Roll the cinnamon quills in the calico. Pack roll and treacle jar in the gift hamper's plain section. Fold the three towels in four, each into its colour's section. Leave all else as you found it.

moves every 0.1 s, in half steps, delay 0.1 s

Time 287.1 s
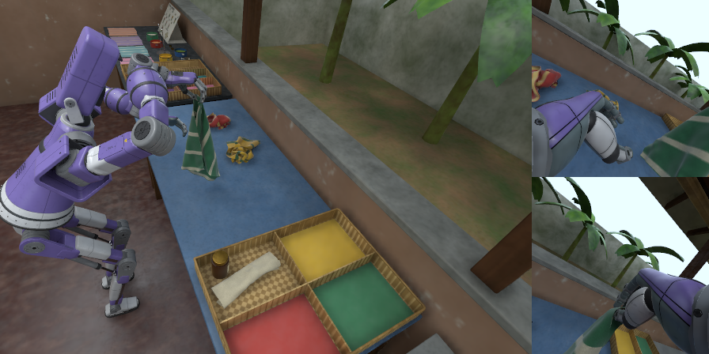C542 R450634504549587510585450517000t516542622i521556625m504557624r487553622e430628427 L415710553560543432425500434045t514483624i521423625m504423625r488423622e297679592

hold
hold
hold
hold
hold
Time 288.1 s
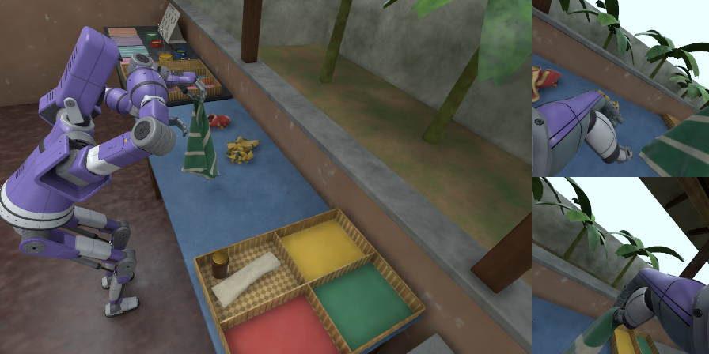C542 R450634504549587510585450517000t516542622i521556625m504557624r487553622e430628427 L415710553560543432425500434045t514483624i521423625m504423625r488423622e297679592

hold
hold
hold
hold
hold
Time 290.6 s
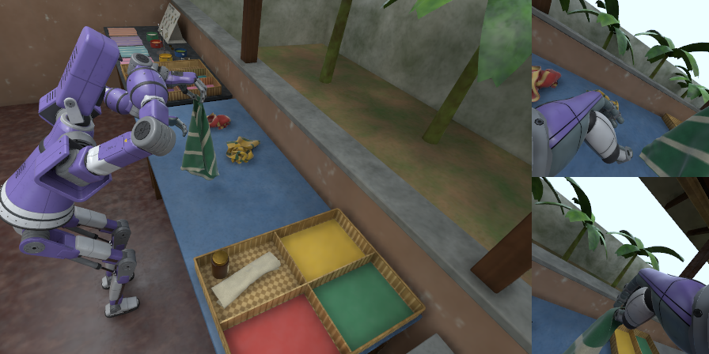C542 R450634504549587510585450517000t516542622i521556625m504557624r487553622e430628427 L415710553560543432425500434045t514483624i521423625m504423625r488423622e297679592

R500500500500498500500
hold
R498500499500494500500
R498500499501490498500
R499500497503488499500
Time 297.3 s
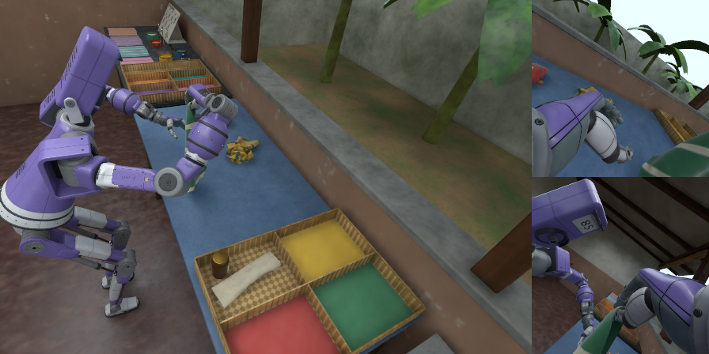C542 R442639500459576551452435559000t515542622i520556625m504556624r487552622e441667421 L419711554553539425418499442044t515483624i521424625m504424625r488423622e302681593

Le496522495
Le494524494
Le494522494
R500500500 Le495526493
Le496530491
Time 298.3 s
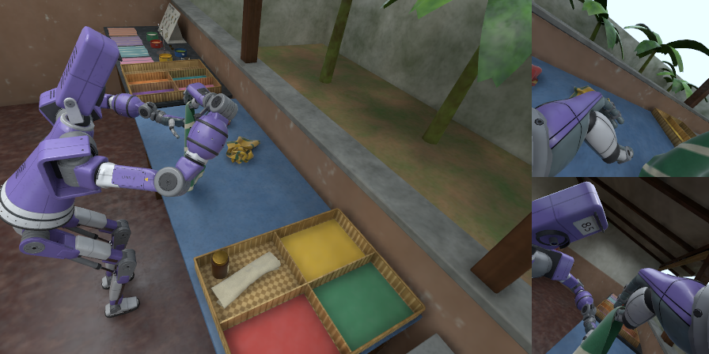C542 R441638499458575550451434557000t515542622i520556625m504556624r487552622e441667422 L421711554550539422416500446044t515483624i521424625m504424625r488423622e301694590

R488490500502488501500 L538508502493526496500t500499500i500501500
R487494499502488501500 L534506497493526496500
R484496500502488501500 L534508494495524497500
R484498500502486504500 L536508491497524498500
R484500500502484504500 L536510486497524498500
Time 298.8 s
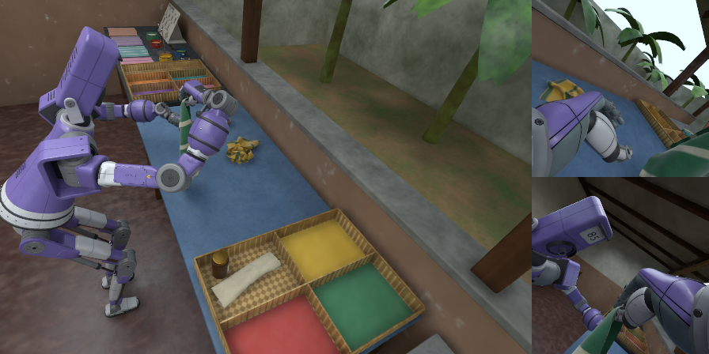C542 R437636499451574546446433551000t515542622i520556625m504556624r487552622e442666426 L430713554531533411406500467041t515481624i521425625m504425625r488424622e316708586

R483502502501484503500e500498512 L538510483497526498500
R485502503502486501500 L537512480498526499500
R486500501502486501500 L537510476498526499500
R486500501501486503500 L534510474497524501500
R487500502499486502500 L532510473497526501500
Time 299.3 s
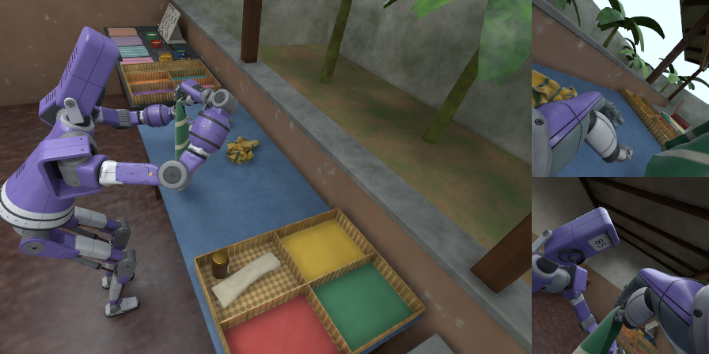C542 R432636499444572540441431542000t515542622i520556625m504556624r487552622e442666429 L439716548509529405400500491041t515481624i521425625m504425625r488424622e336714580

R493500500500490500500 L529510471497524501500
R494500499500492500500 L525510466497526501500
R497504498500494500500 L522510462497526501500
R498508499500494500500 L520510458498528499500
R499510502 L518510453498530499500
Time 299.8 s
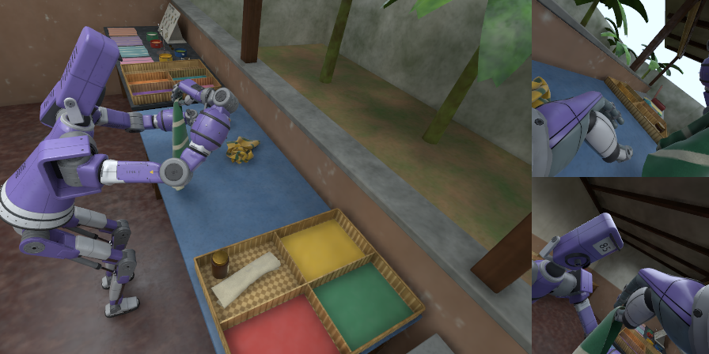C542 R430637499440572535438431536000t515542622i520556625m504556624r487552622e442666433 L445719538483526405402500518041t515481624i521425625m504425625r488424622e358712572

R500512500500496500500 L515508451497528501500
R498512499500496500500 L511506453499526502500
R498510499 L508506463499522502500
R500506500500498500500 L506504474500514500500
R500504500 L505502484500508500500
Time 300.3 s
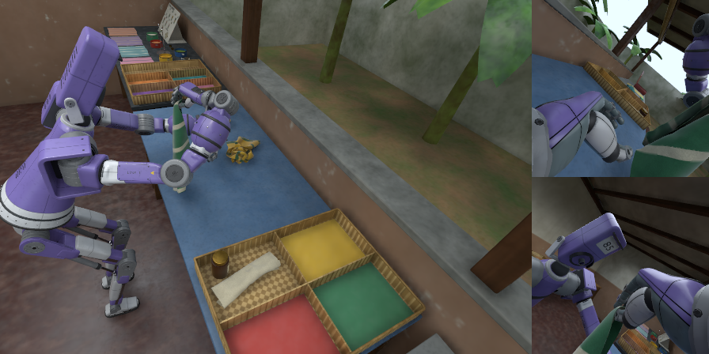C542 R430639499439572533437431535000t515542622i520556625m504556624r487552622e442668434 L447720528463524410407500538041t515481624i521425625m504425625r488424622e370708564

L501502494
hold
hold
hold
hold
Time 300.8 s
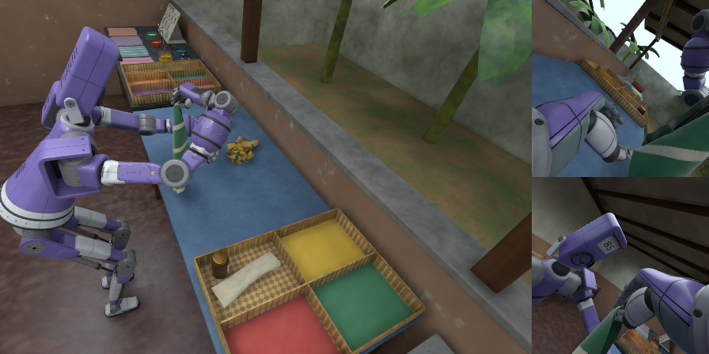C542 R430640499439572533437431534000t515542622i520556625m504556624r487552622e442668434 L447721526461524411408500540041t515481624i521425625m504425625r488424622e373707562

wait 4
L500500496t500499500i500501500m500501500r500501500
L500498488500502500500t500498500i500502500m500502500r500502500
L501496478497502501500t500496500m500501500
L504494470497504501500t500498500i500502500m500502500r500502500
L503494463497504501500t500497500i500502500m500501500
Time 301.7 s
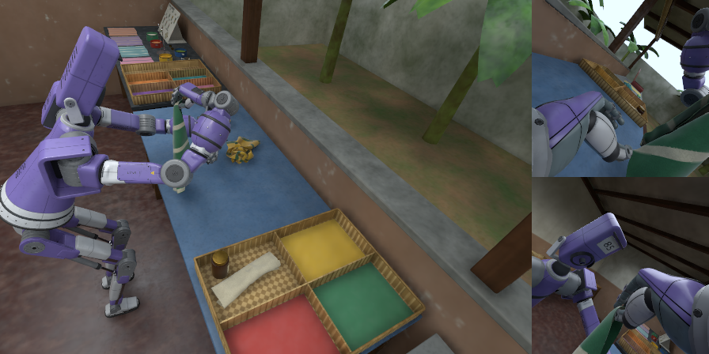C542 R430640499439572533437431534000t515542622i520556625m504556624r487552622e442668434 L447720524461524411409500540038t515480624i521427625m504426625r488426622e373708562

L501494459497504501500t500493499i500504500m500503500r500502500e501504494
L499496458t500499500i500501500m501500500
L501496459499504502500t500495499i500503500m500502500r500502500
L500498461t500502500i501500500
L497498466
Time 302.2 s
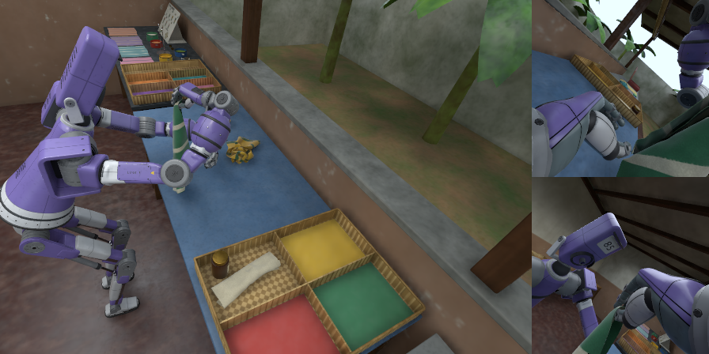C542 R430640499439572533437431534000t515542622i520556625m504556624r487552622e442668434 L448719514457522412410500544031t515475624i521430625m504428625r488428622e374709559

L494500471498500499500i500499500
L492500474
L491502476
L489502475
L489502475
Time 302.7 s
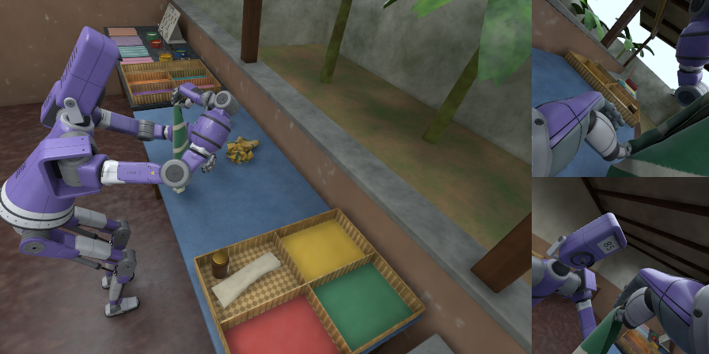C542 R430640499439572533437431534000t515542622i520556625m504556624r487552622e442668434 L446719506457521412410500544032t515476624i521430625m504429625r488429622e372713558

L488502477
L487504479
L489504480
L491502483
L492502486
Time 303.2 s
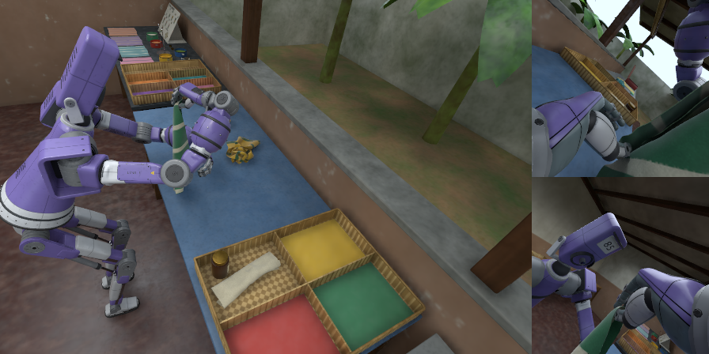C542 R430640499439572533437431534000t515542622i520556625m504556624r487552622e442668434 L443719499457521412410500544032t515476624i521430625m504429625r488429622e369717557

L494502490
L497502494
hold
hold
hold
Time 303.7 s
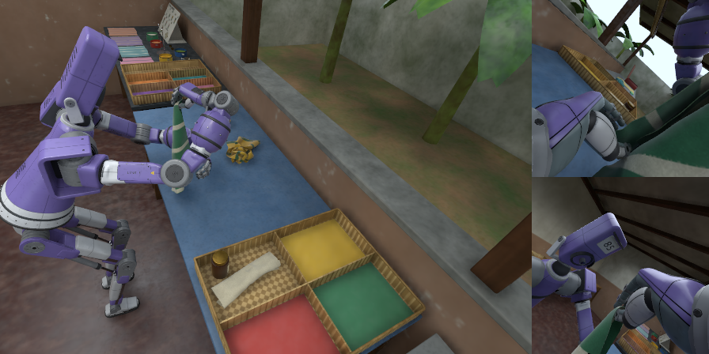C542 R430640499439572533437431534000t515542622i520556625m504556624r487552622e442668434 L442720497457521412410500544032t515476624i521430625m504429625r488429622e368718557

hold
hold
hold
hold
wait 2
L498500499t500499500i500501500r500505500
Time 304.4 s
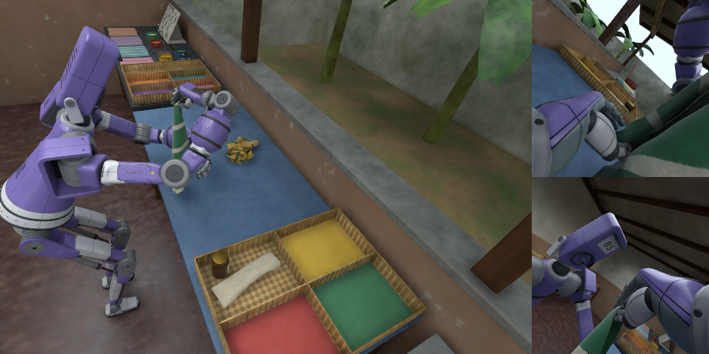C542 R430640499439572533437431534000t515542622i520556625m504556624r487552622e442668434 L442720497457521412410500544032t515476624i521430625m504429625r488429622e368718557

L497500501t500495500i500503500m500501500r500506500
L496500502t500496500i500505500m500505500r500504500
L495500504i500505500r500504500
L495500504t500497500i500505500m500505500
L496500502i500505500m500505500r500505500
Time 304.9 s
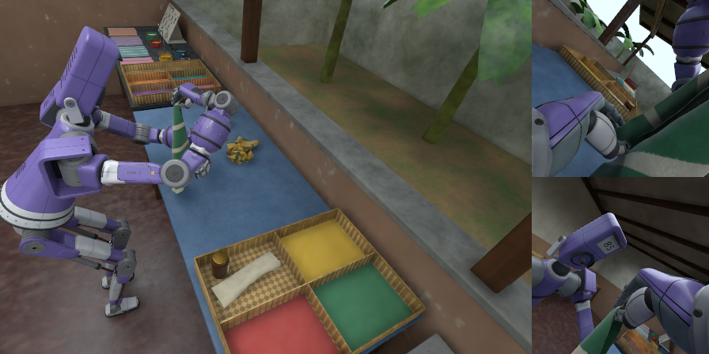C542 R430640499439572533437431534000t515542622i520556625m504556624r487552622e442668434 L441720498457521412410500544023t515472624i521435625m504434625r488435622e367718557

L496500502t500497500i500504500m500505500
L496500502t499497500i500505500m500505500r500504500
L496500502t499497500m500504500
L496500502t500497500i500504500m500505500r500504500
L496500502t500496500
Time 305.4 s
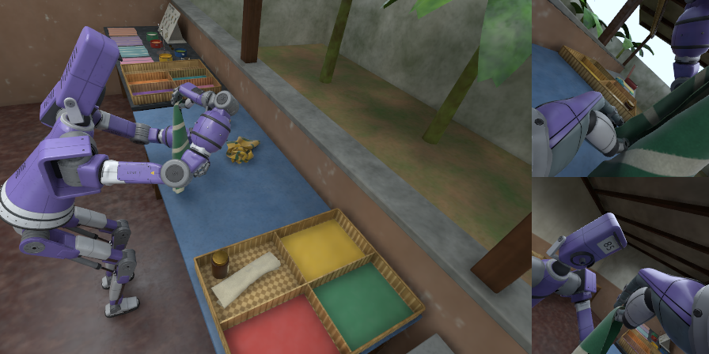C542 R430640499439572533437431534000t515542622i520556625m504556624r487552622e442668434 L440720498457521412410500544012t515468624i521441625m504441625r488441622e366718558

L496500502t500496500
L497500501t500496500
Lt500497499i500504499m500502500r500505500
Lt501492497i500507498m500503499r500507500
Lt501489496i500509497m500505498
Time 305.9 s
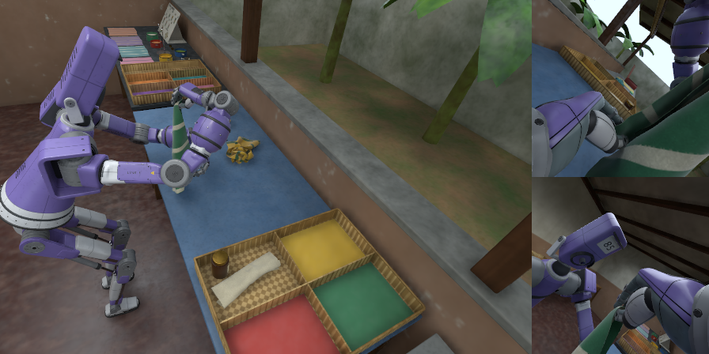C542 R430640499439572533437431534000t515542622i520556625m504556624r487552622e442668434 L439720498457521412410500544001t515461623i521447625m504445625r488447622e365719559

Lt501490497
L497500501
Lt501491497i499507498
L500500500t501491497r500501500
Lm500501500
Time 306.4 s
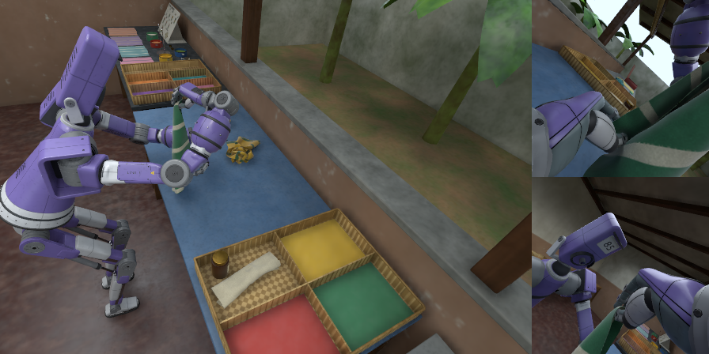C542 R430640499439572533437431534000t515542622i520556625m504556624r487552622e442668434 L439720499457521412410500544000t515460623i521447625m504448623r488450622e365719559

Lt501490497i499508497m500502500
Lr500501500
L501498505
L506494513502498501500i499509497m501502499r500501500
L515490522503496499500t501490496
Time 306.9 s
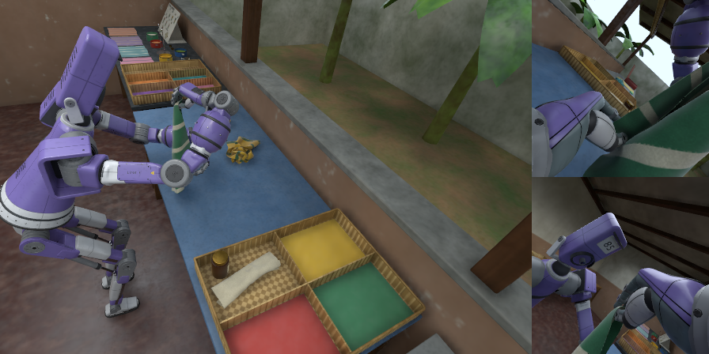C542 R430640499439572533437431534000t515542622i520556625m504556624r487552622e442668434 L439720499457521412410500544000t515459623i521446625m504449624r488452622e365719559

L520488533503494499500r500501500
L522486538503492499500t501489496m500503499
L523484539503490499500
L521488535503492499500
L515490525
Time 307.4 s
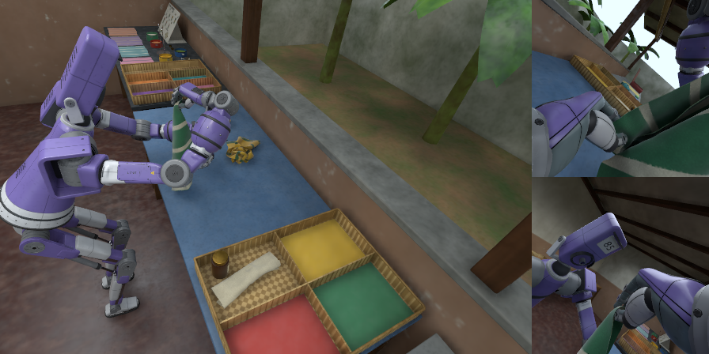C542 R430640499439572533437431534000t515542622i520556625m504556624r487552622e442668434 L445716508463523410408500538000t514460623i521447626m504449624r488453622e367715561

L508494514501498498500i499509497
L504498505
hold
hold
hold
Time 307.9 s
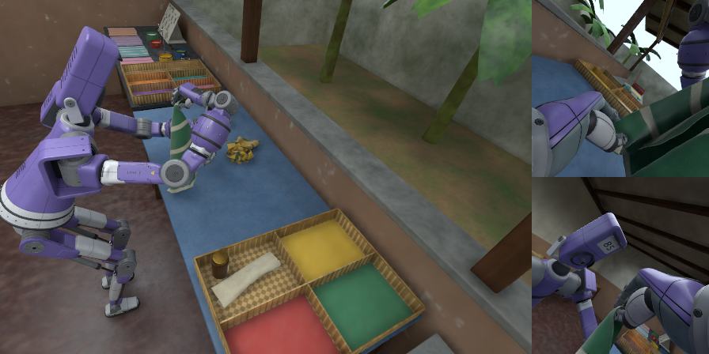C542 R430640499439572533437431534000t515542622i520556625m504556624r487552622e442668434 L447715511464524410407500537000t514460623i521448626m504449624r488453622e368713562

hold
Lt503488496
hold
hold
hold
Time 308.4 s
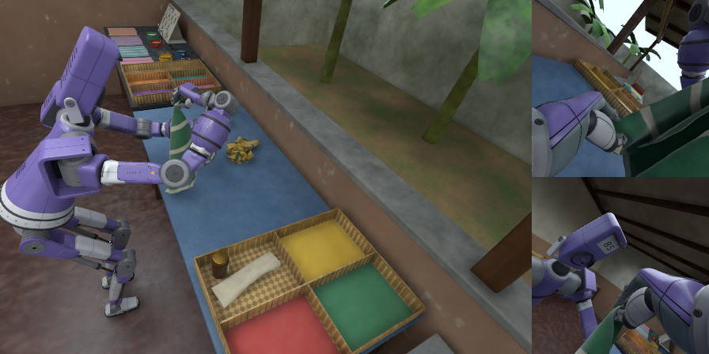C542 R430640499439572533437431534000t515542622i520556625m504556624r487552622e442668434 L447715511464524410407500537000t514460623i521448626m504449624r488453622e368713562

hold
hold
hold
hold
hold
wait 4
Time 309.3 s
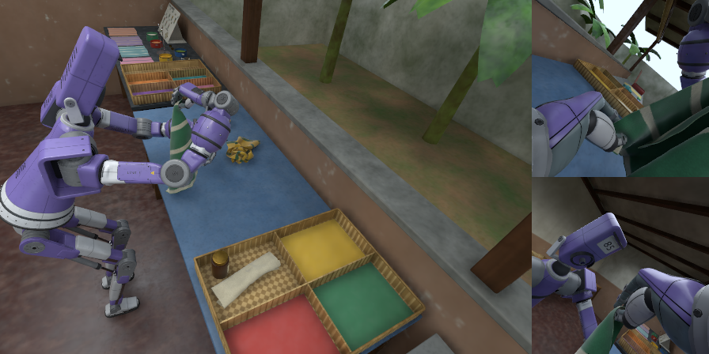C542 R430640499439572533437431534000t515542622i520556625m504556624r487552622e442668434 L447715511464524410407500537000t513460623i521448626m504449624r488453622e368713562

hold
hold
hold
R501500498 L496498507503498499500
R504502498 L492498514504494498500e483498520
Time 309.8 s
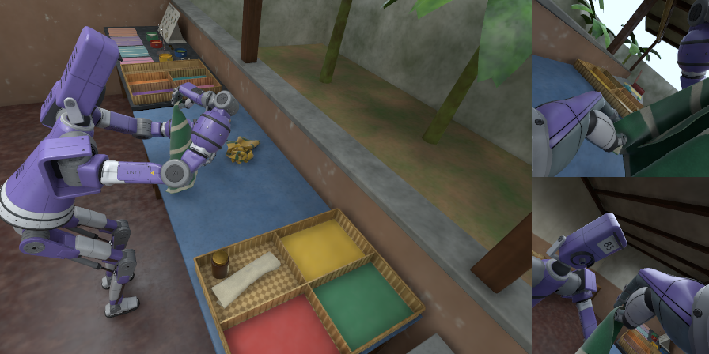C542 R430640499439572533437431534000t515542622i520556625m504556624r487552622e442668434 L447715511464524410407500537000t513460623i521448626m504449624r488453622e368713562

R505504496 L488496525507492495500
R507504492 L483494534511490493500
R511506490 L480492542515486490500
R511508490500502500500 L475492546516484489500
R511508490 L473488549517484487500
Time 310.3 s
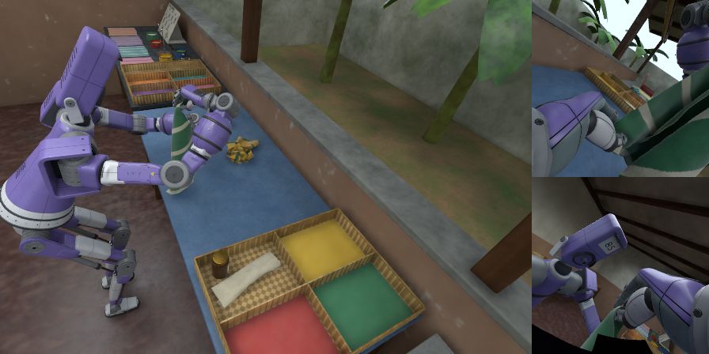C542 R432641497439572533437431534000t515542622i520556625m504556624r487552622e442669433 L443714519475536410404503528000t514460623i521448626m504449624r488453622e360713569

R512506488 L474488548517484487500
R513506489 L476488544518486490500
R512508491 L477488542515486490500
R510508492 L478486538515486490500
R510506492 L477486535515486490500
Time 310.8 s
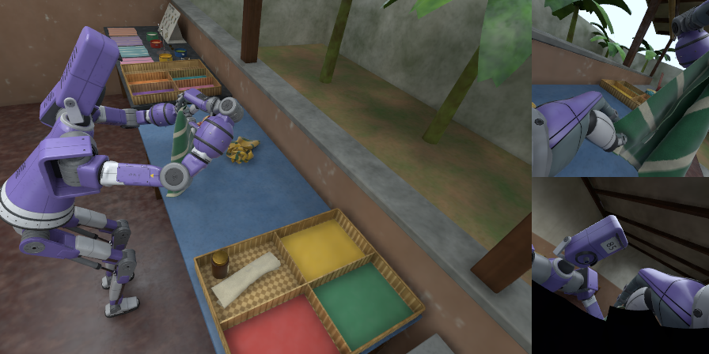C542 R435643494439572534437430535000t515542622i520556625m504556624r487552622e442670431 L437712531493551414402510515000t514460623i521448626m504449624r488453622e347711579

R511504490500502500500 L479480532512488491500
R512506491 L479478532512488491500e460478525
R510506492t501508497 L479474527515488490500
R509506493 L478470529515488490500
R510504492 L478470526512488491500
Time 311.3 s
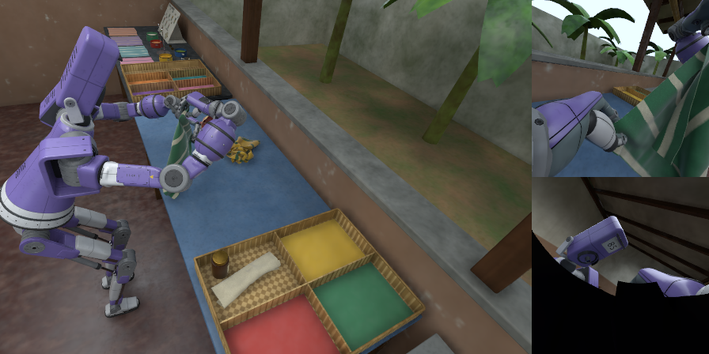C542 R438645492439572534438430535000t515543622i520556625m504556624r487552622e442670430 L432706540507562422402518505000t514460624i521448626m504449624r488453622e335706585

R510506492 L478470526512488491500
R511506490 L480468523514488492500
R508506491500502500500 L481468521515488490500
R510504492 L482468519513486489500
R510504492 L482466519512486491500
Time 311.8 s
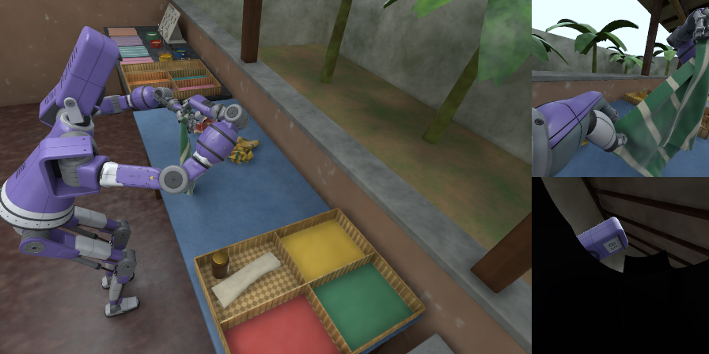C542 R440646490440572535438430536000t515543622i520556625m504556624r487552622e442671429 L427698547522570432404526496000t514460624i521448626m504449624r488453622e326700590

R510504492 L481464517512488491500
R510506492 L481462517515488490500
R510506492e499494490 L482462515515488490500
R510506492e499494490 L480460514514488492500
R510506492498502499500e498500492 L481458512512488491500
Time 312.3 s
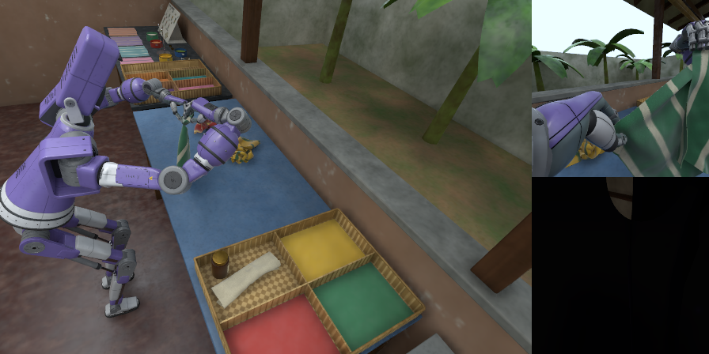C542 R443648488440572535438430536000t515543622i520556625m504556624r487552622e442671428 L423688552536576445407536489000t514460624i521448626m504449624r488453622e317692593

R510506492 L483458509513488489500
R511506490 L486458504515488490500
R511506490 L488456500515486490500
R511506490 L489454496513486489500
R511506490500502500500 L488448493515486490500
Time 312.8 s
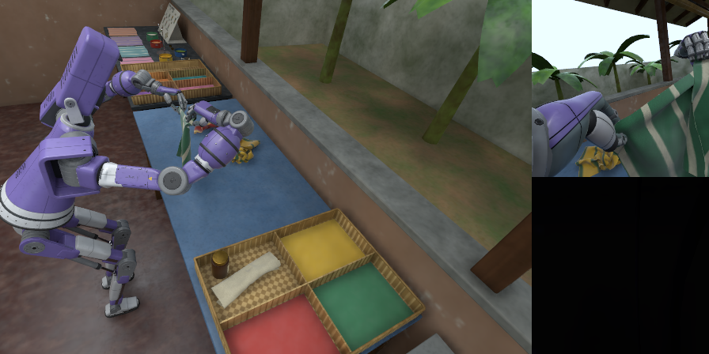C542 R445649485440572535438431537000t515543622i520556625m504556624r487552622e442670427 L419677553548578460413546483000t514460624i521448626m504449624r488453622e313686594

R512506491 L488444493518486490500
R513508489 L489442491518484490500
R512508491 L488442488516484489500
R511506490 L489444487517484487500
R511506490 L490448489516486489500
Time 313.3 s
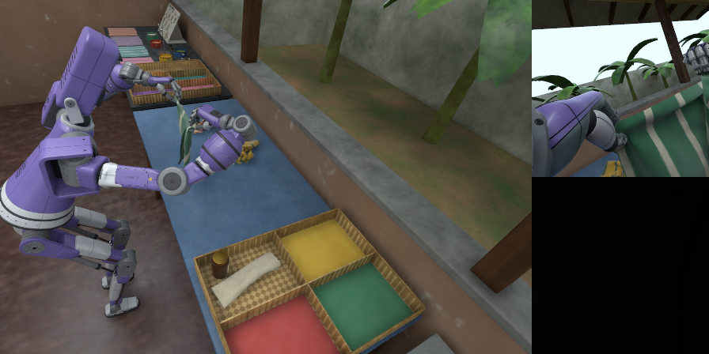C542 R449651483440572536438431537000t515543622i520556625m504556624r487552622e442671426 L416662552561577480421557479000t514460624i521448626m504449624r488453622e317682595

R510504492500502500500 L492454490512488491500
R506504494 L494466494510492494500
R505502496 L496480495506494497500
L498490499
R500500500
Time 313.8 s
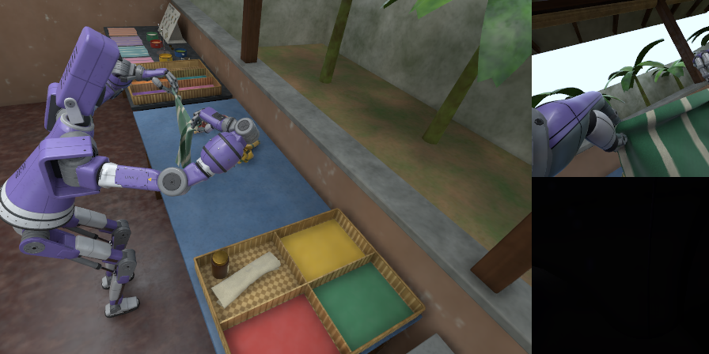C542 R450652481441572536439431538000t515543622i520556625m504556624r487552622e442670426 L415652550567574493427564478000t514460624i521448626m504449624r488453622e326678596

hold
hold
hold
hold
hold
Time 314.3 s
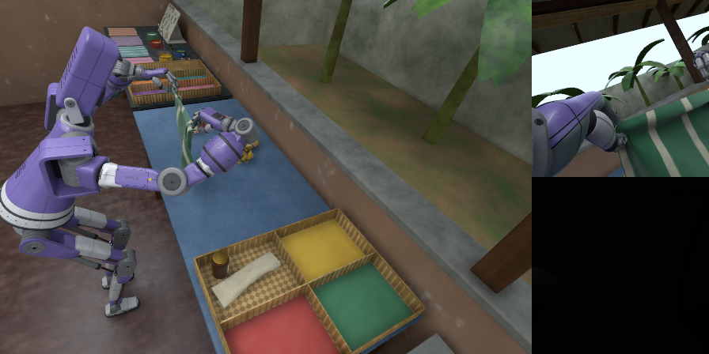C542 R450652481441572536439431538000t515543622i520556625m504556624r487552622e442670426 L415652550567574493426564478000t514460624i521448626m504449624r488453622e326678596

hold
hold
hold
hold
hold
